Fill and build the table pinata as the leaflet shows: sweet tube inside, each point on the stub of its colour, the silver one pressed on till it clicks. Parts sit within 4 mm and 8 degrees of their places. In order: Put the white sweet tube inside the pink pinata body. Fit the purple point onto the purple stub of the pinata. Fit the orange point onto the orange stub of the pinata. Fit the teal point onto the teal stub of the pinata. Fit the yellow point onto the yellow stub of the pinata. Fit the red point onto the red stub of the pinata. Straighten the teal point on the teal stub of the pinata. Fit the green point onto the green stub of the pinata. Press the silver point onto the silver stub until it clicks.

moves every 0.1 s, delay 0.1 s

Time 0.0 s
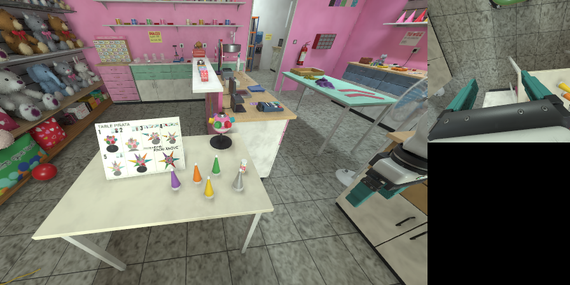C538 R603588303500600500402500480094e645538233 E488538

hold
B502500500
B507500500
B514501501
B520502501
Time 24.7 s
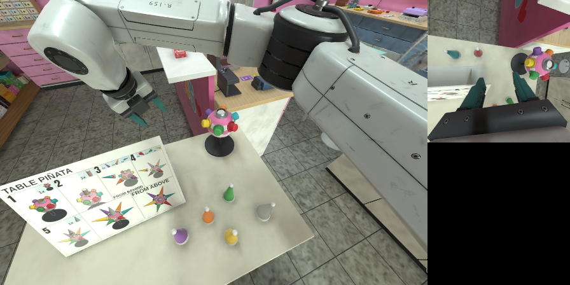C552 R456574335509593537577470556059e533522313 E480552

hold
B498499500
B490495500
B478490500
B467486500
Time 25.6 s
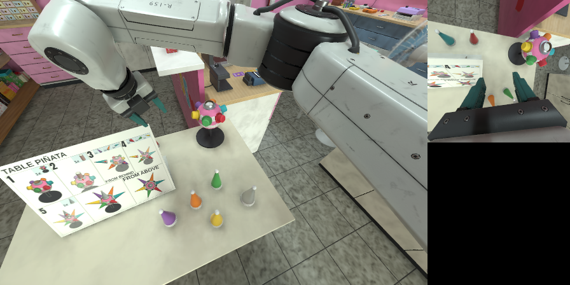C552 R456574335509593536577470556059e533522313 E480552

R501499500 B444476500
B448477501
B454479501
B461483500
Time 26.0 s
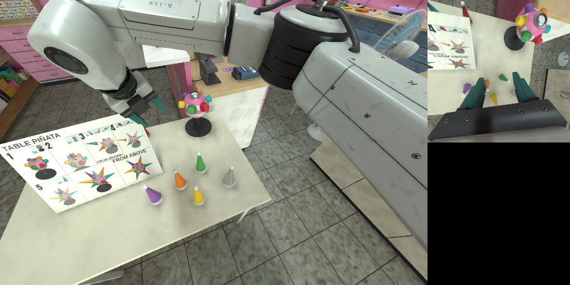C552 R456574335509593537577470557059e533522314 E480552

B471487500
B482492500
R500501501500501500500
hold
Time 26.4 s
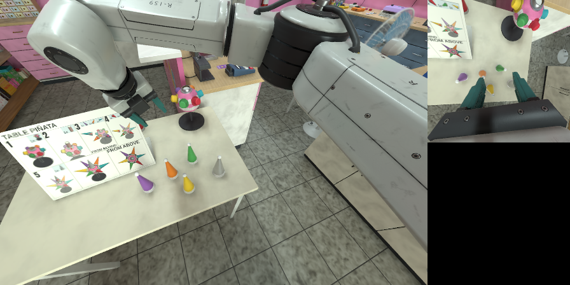C552 R456574335509593537577470557059e533522313 E480552

R499500501500500500500
hold
hold
hold
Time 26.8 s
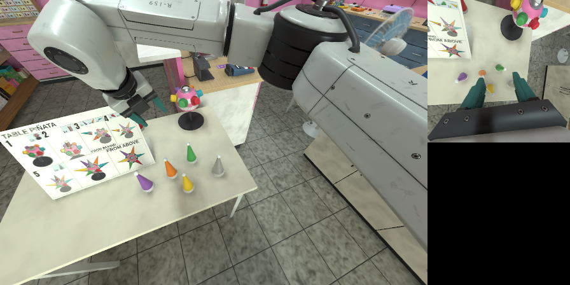C552 R456574335509593537577470556059e533522313 E480552

hold
R499501498501501500500
R496504496501502500500
R490510491503505500500
R485516486505508501500
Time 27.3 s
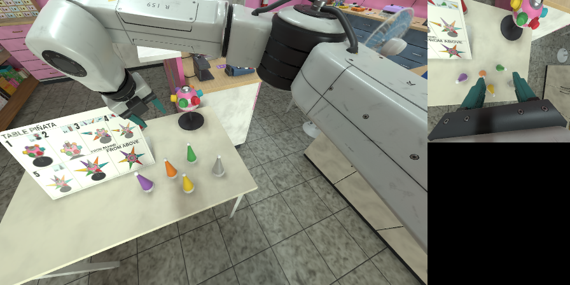C552 R455574334510592537578470555059e532522313 E480552

R478522479508510501500
R474527475509513502500
R472530473510514502500
R473531473511514503500
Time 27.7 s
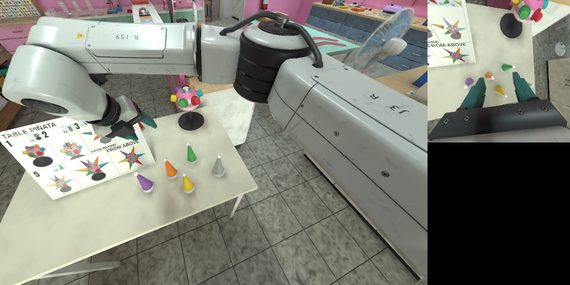C552 R446583326514588545586466539059e520526309 E480552

R473530474513513504500
R475531476513512505500
R480530478513511506500
R485530481514509507500
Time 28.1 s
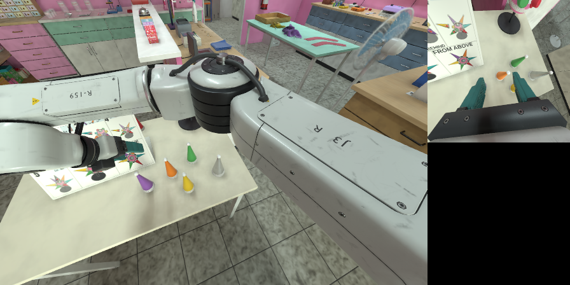C552 R434599315520579558593467513059e500536297 E480552

R488529483514508508500e477516479
R491529484514507509500e478514479
R493529484514506509500e482513480
R495528485514506510500e479512477
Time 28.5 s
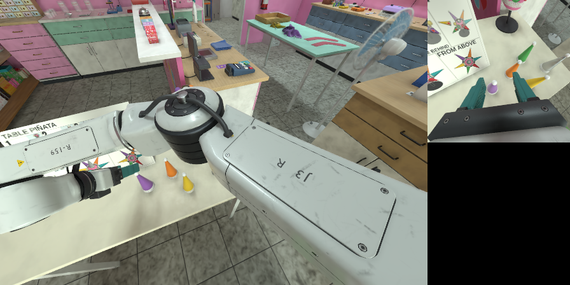C552 R429611307519568571597477496059e491543288 E480552

R495527485514505510500e481511476
R495525486513504510500e480511474
R497522488511504508500e484513476
R498517490509503507500
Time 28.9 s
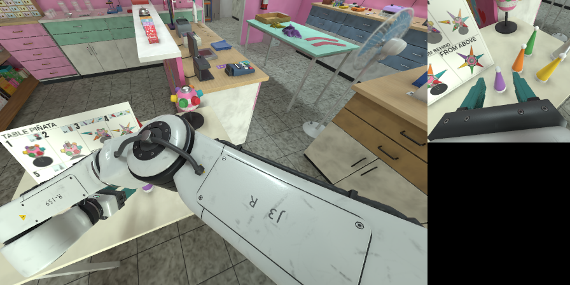C552 R427622302516557581599491486059e484546280 E480552

R499511493505502504500
R499505497503501502500
hold
R500501499
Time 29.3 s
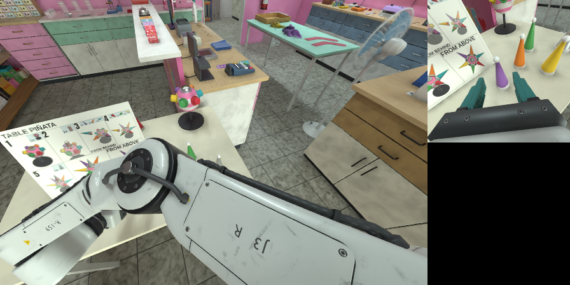C552 R426627299515550585598500482059e481550274 E480552

hold
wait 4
R501499499
hold
hold
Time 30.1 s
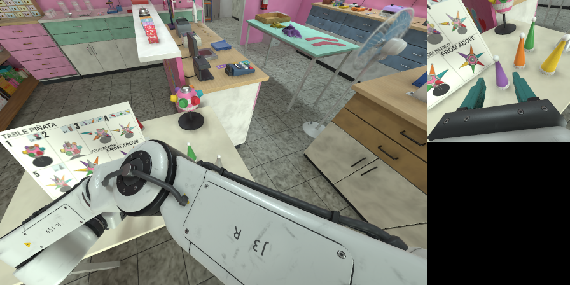C552 R426627299515550585598500483059e481551274 E480552

hold
R501502502
R501505506
R503512514
R505518521
